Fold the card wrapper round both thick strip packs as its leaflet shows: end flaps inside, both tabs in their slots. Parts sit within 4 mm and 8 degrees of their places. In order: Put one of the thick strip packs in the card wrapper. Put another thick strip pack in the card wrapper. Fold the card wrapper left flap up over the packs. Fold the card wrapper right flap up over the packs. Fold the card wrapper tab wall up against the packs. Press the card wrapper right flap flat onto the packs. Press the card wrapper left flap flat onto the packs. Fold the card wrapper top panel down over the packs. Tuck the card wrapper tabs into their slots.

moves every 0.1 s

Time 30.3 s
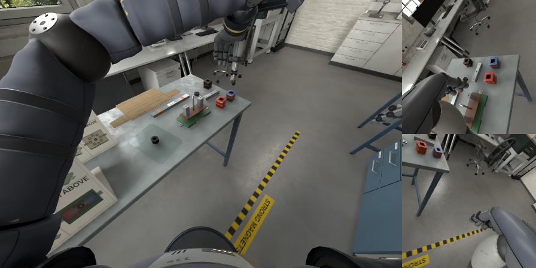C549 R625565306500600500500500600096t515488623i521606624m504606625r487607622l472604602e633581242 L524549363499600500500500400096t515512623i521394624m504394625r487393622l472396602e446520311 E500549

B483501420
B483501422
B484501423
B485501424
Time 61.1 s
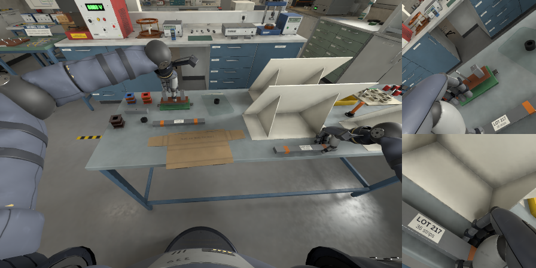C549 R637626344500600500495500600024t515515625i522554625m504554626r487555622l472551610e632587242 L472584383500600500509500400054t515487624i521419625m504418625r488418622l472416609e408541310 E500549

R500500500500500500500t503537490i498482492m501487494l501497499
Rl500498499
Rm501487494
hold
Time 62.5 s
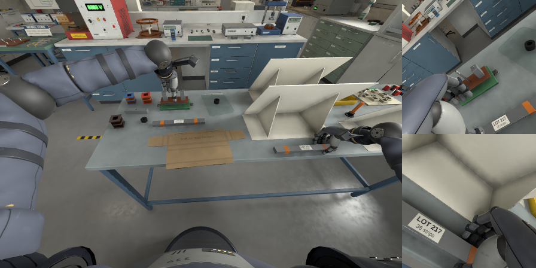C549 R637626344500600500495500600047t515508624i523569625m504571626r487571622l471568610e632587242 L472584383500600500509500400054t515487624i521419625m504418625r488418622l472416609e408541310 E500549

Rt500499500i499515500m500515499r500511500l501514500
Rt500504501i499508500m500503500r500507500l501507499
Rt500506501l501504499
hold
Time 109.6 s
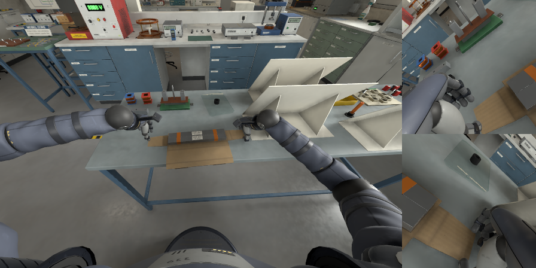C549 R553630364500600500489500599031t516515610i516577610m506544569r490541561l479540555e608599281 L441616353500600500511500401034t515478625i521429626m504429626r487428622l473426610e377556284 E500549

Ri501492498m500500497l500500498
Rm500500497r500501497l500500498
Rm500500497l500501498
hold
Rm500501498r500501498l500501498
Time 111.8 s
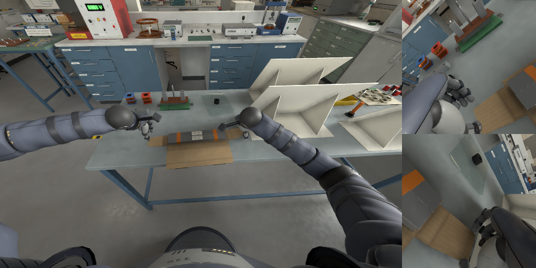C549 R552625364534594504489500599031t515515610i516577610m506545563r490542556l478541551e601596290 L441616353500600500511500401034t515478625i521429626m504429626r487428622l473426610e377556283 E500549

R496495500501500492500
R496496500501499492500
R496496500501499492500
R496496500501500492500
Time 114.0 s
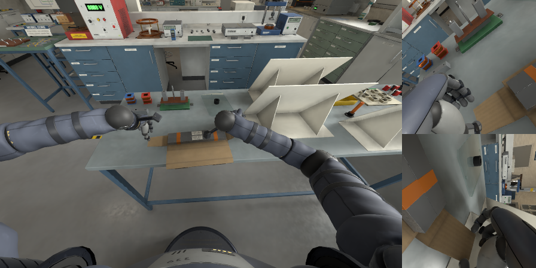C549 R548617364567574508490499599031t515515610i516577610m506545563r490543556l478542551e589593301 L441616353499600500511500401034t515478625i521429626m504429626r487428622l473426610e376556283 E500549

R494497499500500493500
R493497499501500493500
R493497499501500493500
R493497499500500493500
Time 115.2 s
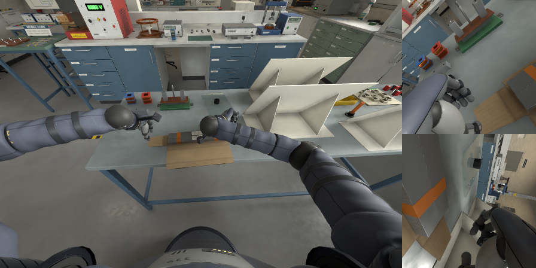C549 R544614364583555509489499599019t517523607i517571608m506544572r490541563l478540558e581590306 L441616353500600500511500401034t515478625i521429626m504429626r487428622l473426610e377556283 E500549

R505502500499500507500t497486511i498515510r500500502
R506502500498500510500t498490509r500500502
R506502501499500511500t498495505
R506503500499500512500t499499501
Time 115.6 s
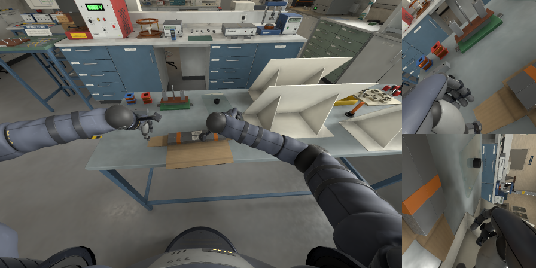C549 R546615364576565508489500599040t514509617i515585618m506544575r490540566l478539559e585591303 L441616353500600500511500401034t515478625i521429626m504429626r487428622l473426610e377556283 E500549

R507503500498500514500t500499500
R508504500498500515500t502500499
R507505500498500515500
R507506501498500515500t501500500
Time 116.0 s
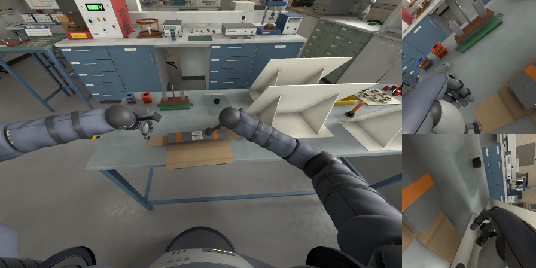C549 R548618364558581506489500599041t515508617i515586618m506544575r490540566l478539559e592593298 L441616353500600500511500401034t515478625i521429626m504429626r487428622l473426610e377556283 E500549

R507507501498500516500
R506507500499500516500
R506507500499500516500e517503486
R506508500498500516500
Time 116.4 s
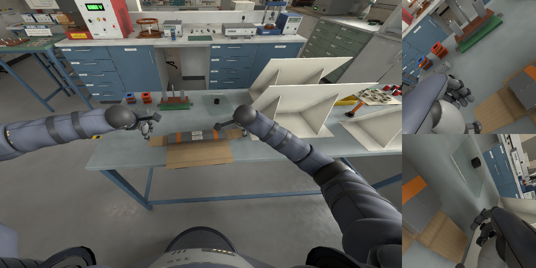C549 R550621364540592504489500599041t515508617i515586618m506544575r490540566l478539559e599596292 L441616353500600500511500401034t515478625i521429626m504429626r487428622l473426610e377556283 E500549

R505508500498500515500
R504508500499500514500
R504508500499500514500
R504508500499500513500
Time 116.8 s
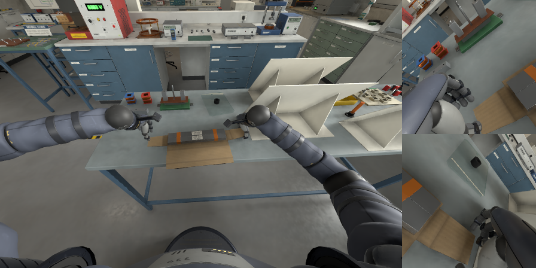C549 R551625364518598502489500599041t515508617i515586618m506544575r490540566l478539559e604598286 L441616353500600500511500401034t515478625i521429626m504429626r487428622l473426610e377556283 E500549

R503507501499500511500
R502506501499500509500
R501505500499500507500
hold
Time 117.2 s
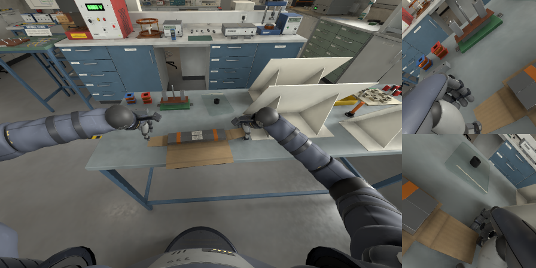C549 R552628364501600500489500599041t515508617i515586618m506544575r490540566l478539559e607599282 L441616353500600500511500401034t515478625i521429626m504429626r487428622l473426610e377556283 E500549

R500501500500500501500
hold
hold
Rt500504495i500494491
R500500500t502512490i502488490
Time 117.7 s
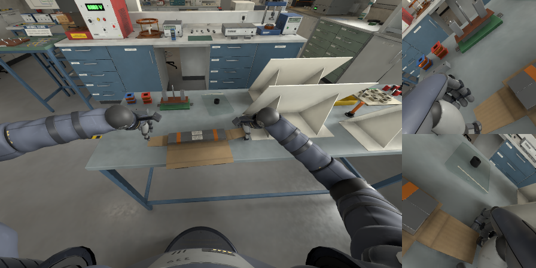C549 R552628364500600500489500599036t515511614i515581613m506544575r490540566l478539559e607599282 L441616353500600500511500401034t515478625i521429626m504429626r487428622l473426610e377556283 E500549

Rt502511490i502489491
R500499500t502510494i500503502
Rt499497502i500501500
Rt499500501i500497498m500500498r500500498l501500499
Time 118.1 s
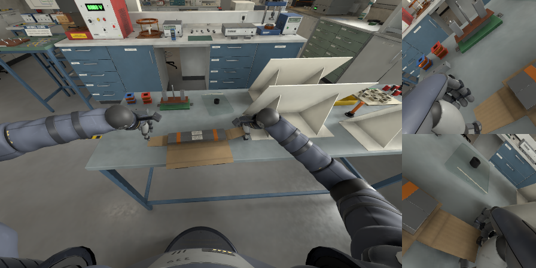C549 R551628364500600501489499599030t516517609i516579611m506544575r490540566l478539559e607599282 L441616353500600500511500401034t515478625i521429626m504429626r487428622l473426610e377556284 E500549

Rt500503501i501493496m500500497r500500497l501500497
Rt500504500m500500497
Rm500500497r500500497
Rt501505496i501495497m500500497r500500497l500500498
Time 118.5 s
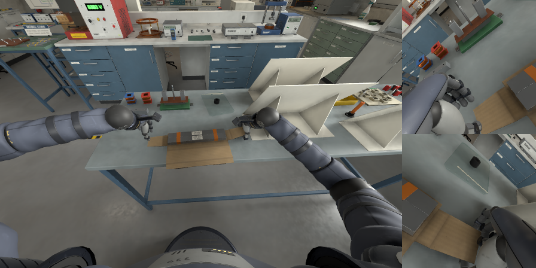C549 R552628364500600500489500599027t515518611i516576609m506544571r490540562l479539556e607599282 L441616352500600499511500401034t515478625i521429626m504429626r487428622l473426610e377556283 E500549

Rm500500497l500500498
Rm500500497r500500497l501501498
Rm500500497l501501498
Ri501496498r500501497l500501498
Rm500500497l500500498
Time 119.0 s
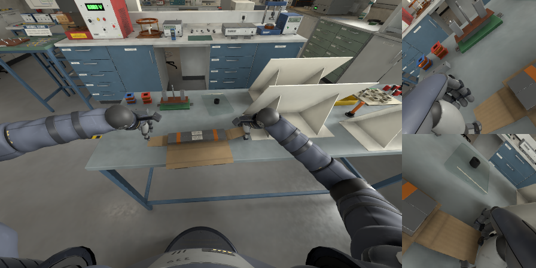C549 R552628364500600501489499599027t516518609i517574608m506546568r490540559l479541553e607599281 L441616352500600499511500401034t515478625i521429626m504429626r487428622l473426610e377556283 E500549

hold
Rt500505497i500496498m500500497r499501498l500501499
hold
Rt501507497i501494499l500501499
hold
Rt501508497i501494498r500502499
Rt501507498i501495499r500501500
R500498498t500504501i499500503m501498501r500499502l500499501
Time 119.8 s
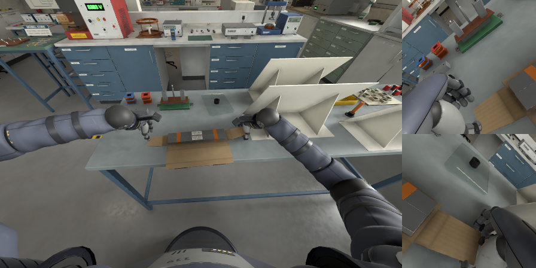C549 R552628364500600501489499599027t516518608i517571608m506548566r490543556l478542551e607599281 L441616352500600499511500401034t515478625i521429626m504429626r487428622l473426610e377556283 E500549

R500496498t499496508i499509509m500499503r500498506l500499503
R499494499t498491510i498513510m500497505l500499505
R499494500t498489508i499510506l500499504
R500495500t498493503i499507503m500499504r500500502
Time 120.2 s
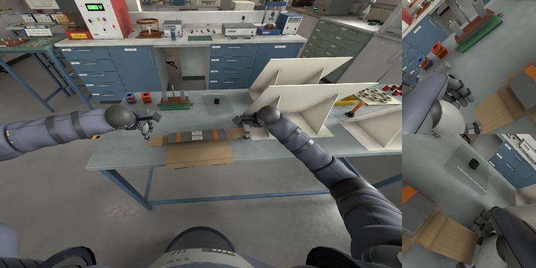C549 R551626364500600500489500599040t514509618i515583618m506544571r490541562l478540556e607599282 L441616353500600500511500401034t515478625i521429626m504429626r487428622l473426610e377556283 E500549

R500495501i500503501m500499503r500500502l500500502
R500496501t500499500r500500502
R500497500t502500500r500500502l501500502
Rr500500502
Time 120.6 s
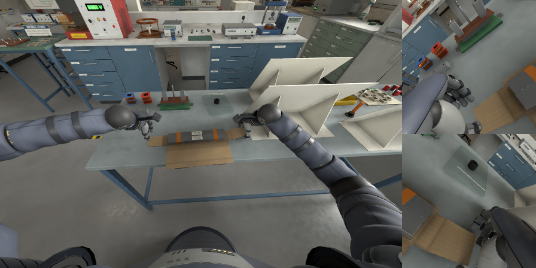C549 R551624364500600500489500599043t514507618i515586619m506544574r490541564l478540557e607598283 L441616353500600500511500401034t515478625i521429626m504429626r487428622l473426610e377556283 E500549

Rr500500502
Rl500500501
hold
Ri500501500
Rt500497502i500504503
Rt503491504i500511505
Rt499485505i500514505l501499501
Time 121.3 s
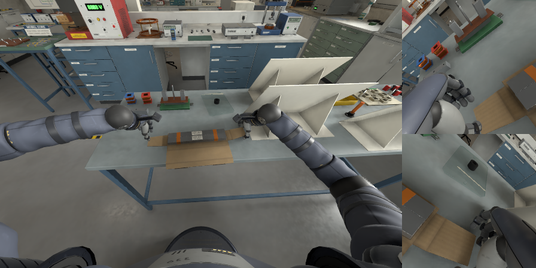C549 R551624364500600500489500599053t517501621i515595624m506544574r490541566l478540559e607598283 L441616353500600500511500401034t515478625i521429626m504429626r487428622l473426610e377556283 E500549

Rt497485502i501511502
Rt500491501i501507500
Rt500496500i500504499
Rt501498500i500503499
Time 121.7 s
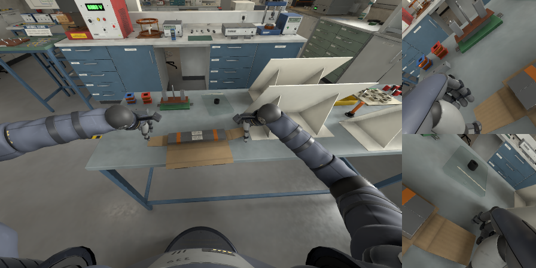C549 R551624364500600500489500599071t515489623i515605624m506544574r490541566l479539560e607598283 L441616353500600500511500401034t515478625i521429626m504429626r487428622l473426610e377556283 E500549

hold
Rt500510501i500495502
Rt500511501i500488501
Rt500513501i500488501
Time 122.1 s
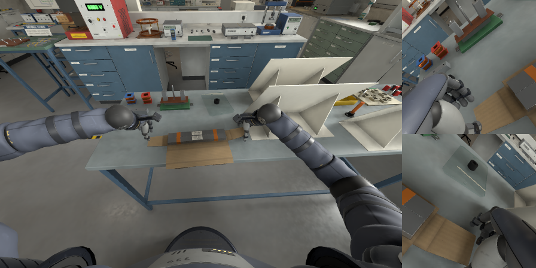C549 R551624364500600500489500599056t515498624i515595626m506544574r490541566l479539560e607598283 L441616353500600500511500401034t515478625i521429626m504429626r487428622l473426610e377556283 E500549

Rt500512500i500489500
Rt500502500i500501500
Rt500506500i500496500m500500499r500500499l500500499
Rt500503500i500497500m500500501r500499500l500500499
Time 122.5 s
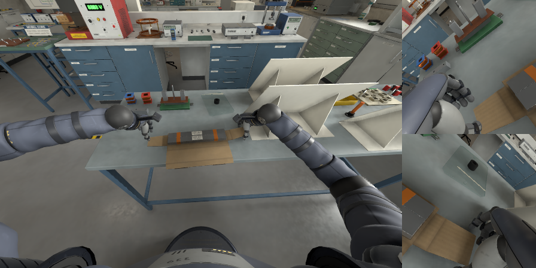C549 R551624364500600500489500599046t515506625i515589626m506544574r490541566l479539559e607598283 L441616353500600500511500401034t515478625i521429626m504429626r487428622l473426610e377556283 E500549

Ri500498500l500501500
Ri500497500m500500501l500500501
Rt500502500i500498500m500500499l501500500
Rt500499500i500502500m500500499l500499500
Rt500501500i500501500
Rt500505500i500495500m500500499r500501499l500500499
Rt500510499i500489499m500500497r500500497l501500497
